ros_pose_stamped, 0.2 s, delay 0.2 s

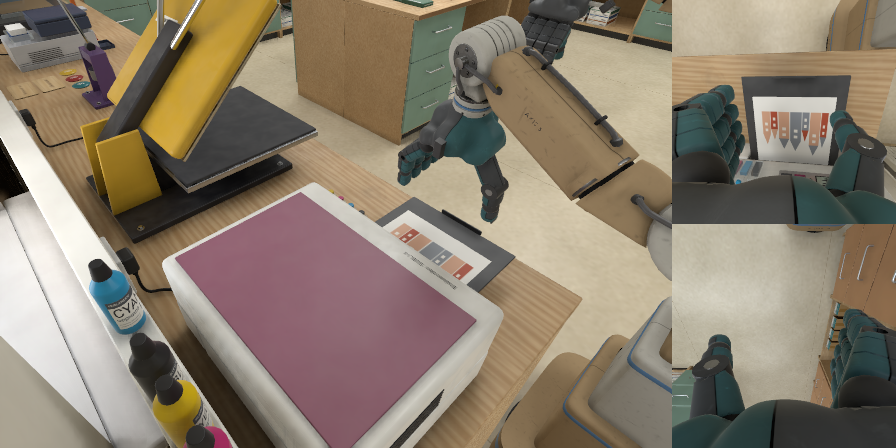R 662 -241 248, 0 0 -100, 0 100 0, 156, tips 0 -96 181, 43 93 184, 14 93 184, -14 93 184, -43 93 184. L 527 334 192, 11 -19 -98, -99 0 -11, 137, tips 0 84 181, 43 -79 184, 14 -79 184, -14 -79 184, -43 -79 184. Camera 227 895 635, 55 -50 -67, -67 -74 0
right_pose: {position: {x: 0.6621, y: -0.2414, z: 0.2475}, orientation: {x: 0.000, y: -1.000, z: 0.002, w: 0.001}}
right_gripper: {position: 0.1564}
right_thumb: {thumb_x: 0.0000, thumb_y: -0.0958, thumb_z: 0.1806}
right_index: {index_x: 0.0427, index_y: 0.0929, index_z: 0.1837}
right_middle: {middle_x: 0.0142, middle_y: 0.0929, middle_z: 0.1837}
right_ring: {ring_x: -0.0142, ring_y: 0.0929, ring_z: 0.1837}
right_little: {little_x: -0.0427, little_y: 0.0929, little_z: 0.1837}
left_pose: {position: {x: 0.5271, y: 0.3335, z: 0.1917}, orientation: {x: 0.699, y: -0.707, z: 0.107, w: 0.026}}
left_gripper: {position: 0.1374}
left_thumb: {thumb_x: 0.0000, thumb_y: 0.0841, thumb_z: 0.1812}
left_index: {index_x: 0.0427, index_y: -0.0791, index_z: 0.1839}
left_middle: {middle_x: 0.0142, middle_y: -0.0791, middle_z: 0.1839}
left_ring: {ring_x: -0.0142, ring_y: -0.0791, ring_z: 0.1839}
left_little: {little_x: -0.0427, little_y: -0.0791, little_z: 0.1839}

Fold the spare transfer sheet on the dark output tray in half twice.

right_pose: {position: {x: 0.6622, y: -0.2409, z: 0.2478}, orientation: {x: 0.000, y: -1.000, z: 0.002, w: 0.001}}
left_pose: {position: {x: 0.5260, y: 0.3611, z: 0.1464}, orientation: {x: 0.706, y: -0.707, z: 0.044, w: 0.002}}
left_gripper: {position: 0.1068}
left_thumb: {thumb_x: 0.0000, thumb_y: 0.0685, thumb_z: 0.1811}
left_index: {index_x: 0.0427, index_y: -0.0615, index_z: 0.1839}
left_middle: {middle_x: 0.0142, middle_y: -0.0615, middle_z: 0.1839}
left_ring: {ring_x: -0.0142, ring_y: -0.0615, ring_z: 0.1839}
left_little: {little_x: -0.0427, little_y: -0.0615, little_z: 0.1839}
